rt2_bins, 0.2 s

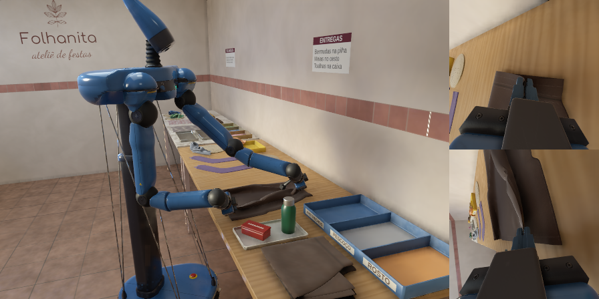R 395 -36 42, 8 81 -58, 36 -57 -74, 3. L 694 295 41, 18 74 -64, 41 -65 -64, 8. Base. Camera 755 -1350 720, -28 92 -28, 96 28 -4

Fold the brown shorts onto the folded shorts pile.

0 128 128 128 128 128 128 239 128 128 128 128 128 128 236 128 128 128
